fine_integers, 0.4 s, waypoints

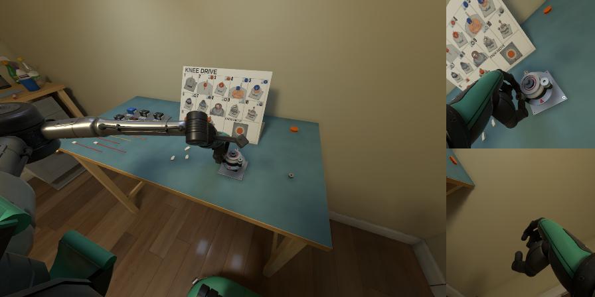R 453 -438 132, 62 -33 -71, 78 23 58, 15, tips 17 26 107, 17 68 108, 6 43 74, -10 40 66, -21 39 60. L 473 191 62, 0 1 -100, -100 -3 0, 4, tips 18 -33 106, 19 -59 107, 6 -45 63, -10 -43 56, -22 -41 51. Base. Head 22 36. Camera 136 33 450, 67 30 -68, 37 -93 -5
45298,-43794,13205,15772,17727,2244,1467,1676,2610,10672,1708,6817,10769,642,4335,7406,-976,4005,6625,-2104,3949,5991,47323,19076,6207,-22470,21799,153,379,1769,-3328,10584,1946,-5904,10699,627,-4510,6264,-1031,-4306,5582,-2193,-4131,5107,0,0,0,3839,6270

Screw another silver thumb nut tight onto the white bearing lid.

45353,-43789,13176,15779,17729,2238,1443,1669,2647,10671,1705,6766,10761,643,4373,7348,-980,3998,6615,-2082,3951,6004,47296,19073,6491,-24490,19638,220,781,1767,-3011,10586,1912,-6086,10718,626,-4526,6369,-929,-4206,5594,-2127,-4149,5178,-7,2,0,3832,6270
